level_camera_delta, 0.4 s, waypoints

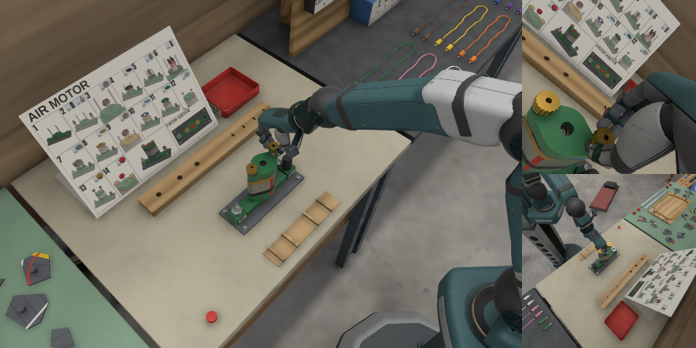R 28 793 637, -2 100 1, -71 -3 70, 17, tips 15 30 124, 21 62 125, 4 62 125. Base. Camera 964, 0 82 58, 100 0 0

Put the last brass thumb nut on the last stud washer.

R501506499495511506485t501514496i499491497m501495498 B500500500
